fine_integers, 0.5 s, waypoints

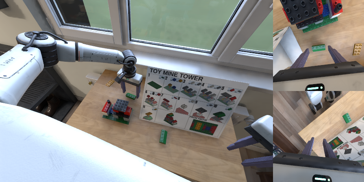R 320 -271 176, 0 0 -100, 65 76 0, 40. L 508 216 40, 0 0 -100, 7 100 0, 86. Base. Head 22 52. Camera 139 28 593, 57 23 -79, 38 -93 0
32012,-27071,17554,10853,29473,-14,4050,50782,21581,3986,1041,31398,-44,8580,0,0,0,3851,9089

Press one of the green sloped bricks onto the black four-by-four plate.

32021,-27068,17549,10852,29487,-9,4050,50714,21678,1847,1024,31391,-20,8581,7,0,-2,3844,9085
